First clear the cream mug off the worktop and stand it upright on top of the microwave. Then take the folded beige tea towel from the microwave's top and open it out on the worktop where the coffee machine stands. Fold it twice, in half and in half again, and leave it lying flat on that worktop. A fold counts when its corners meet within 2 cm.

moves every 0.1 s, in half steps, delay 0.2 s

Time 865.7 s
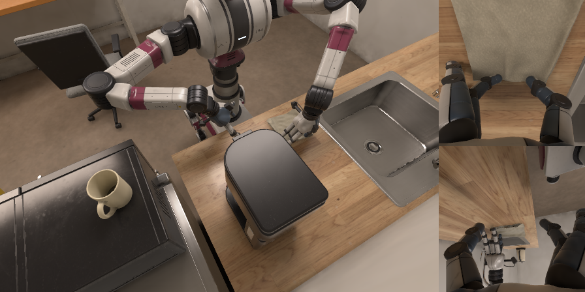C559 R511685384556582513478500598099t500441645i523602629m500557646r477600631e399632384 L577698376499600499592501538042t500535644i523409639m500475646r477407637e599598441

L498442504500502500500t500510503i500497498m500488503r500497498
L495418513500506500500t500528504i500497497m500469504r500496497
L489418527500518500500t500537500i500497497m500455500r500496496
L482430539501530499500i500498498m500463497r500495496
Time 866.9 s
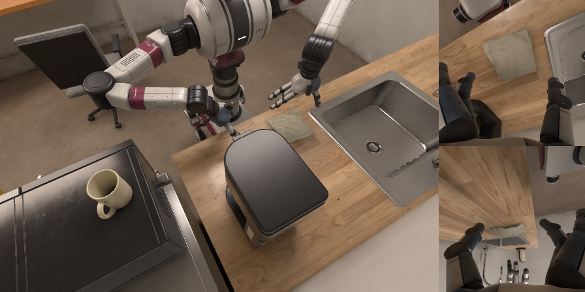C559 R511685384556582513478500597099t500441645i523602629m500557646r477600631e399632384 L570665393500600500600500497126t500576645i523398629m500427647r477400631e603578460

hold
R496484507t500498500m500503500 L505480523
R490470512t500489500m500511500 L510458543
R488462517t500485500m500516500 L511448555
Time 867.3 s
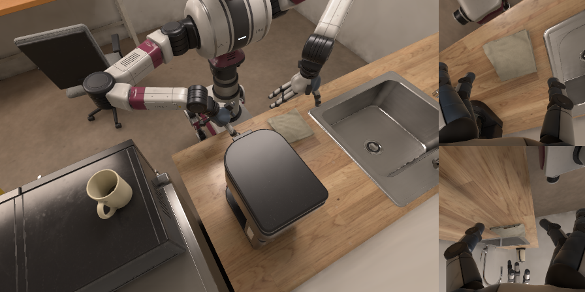C559 R511685384556582513478500598099t500441645i523602629m500557646r477600631e399632384 L570665393500600500600500496126t500576645i523398629m500427647r477400631e603578460

R488462517 L511450555
R490462515501500501500 L513452551
R490462515t500496500e490498507 L511452550
R488462517t500498500 L511450553
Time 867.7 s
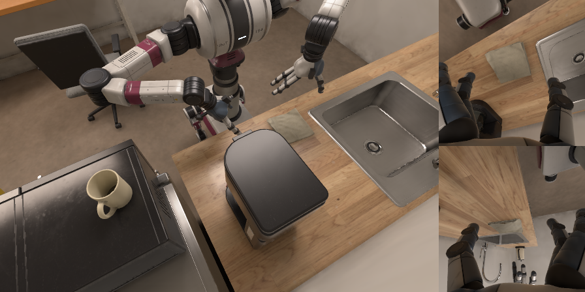C559 R509679387556582512478501598123t500430645i523602629m500571646r477600631e397630386 L572657403500600500600500496126t500576645i523398629m500427647r477400631e607572471

R488466514 L510454548
R494478508 L506472530e516498532
L504490510
hold
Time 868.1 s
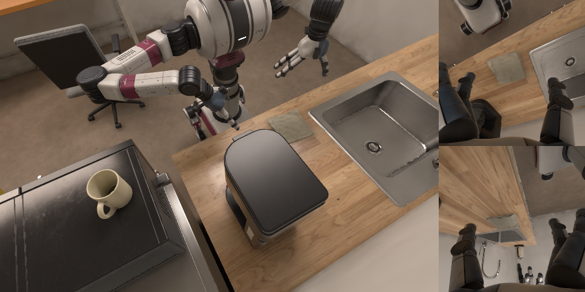C559 R506670390556582512478500598126t500424645i523602629m500574646r477600631e395629388 L575645415500600500600500496126t500576645i523398629m500427647r477400631e610568484

hold
hold
hold
hold
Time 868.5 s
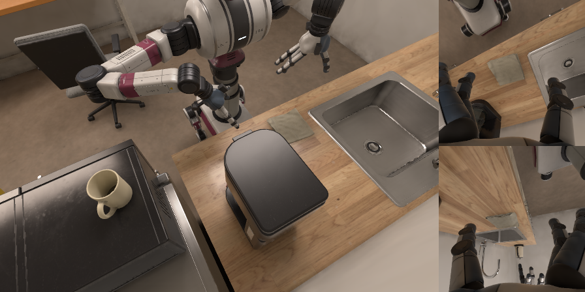C559 R506669391556582513478500598126t500424645i523602629m500574646r477600631e395628388 L575644416500600500600500496126t500576645i523398629m500427647r477400631e611569485

hold
hold
hold
hold
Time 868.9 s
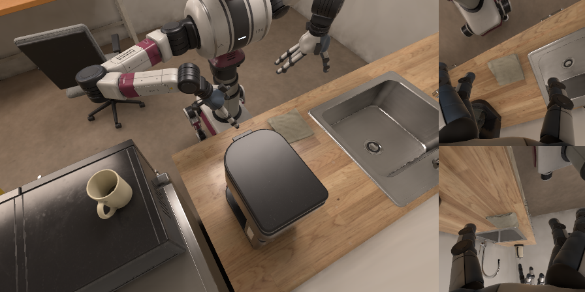C559 R506669391556582513478500598126t500424645i523602629m500574646r477600631e395628388 L575644416500600500600500496126t500576645i523398629m500427647r477400631e611569485

hold
hold
hold
hold
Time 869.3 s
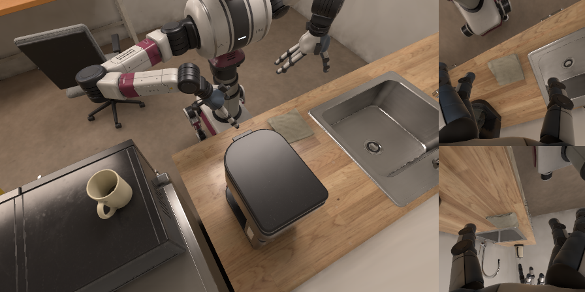C559 R506669391556582513478500598126t500424645i523602629m500574646r477600631e395628388 L575644416500600500600500496126t500576645i523398629m500427647r477400631e611569485

hold
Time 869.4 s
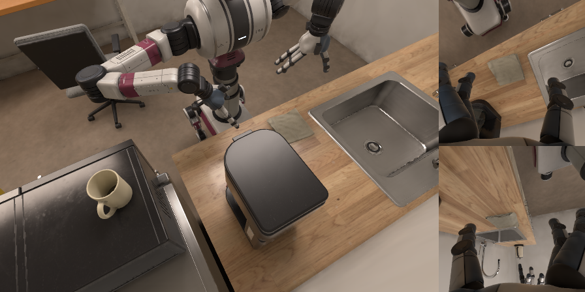C559 R506669391556582513478500598126t500424645i523602629m500574646r477600631e395628388 L575644416500600500600500496126t500576645i523398629m500427647r477400631e611569485

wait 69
Rr500503497
hold
hold
hold
hold
hold
hold
hold
hold
hold
hold
hold
hold
hold
hold
hold
hold
hold
hold
hold
hold
hold
hold
hold
hold
hold
hold
hold
hold
hold
hold
hold
hold
hold
hold
hold
hold
hold
hold
hold
hold
hold
hold
hold
hold
hold
hold
hold
hold
hold
hold
hold
hold
hold
hold
hold
hold
hold
hold
hold
hold
hold
hold
hold
Rr500502498
done
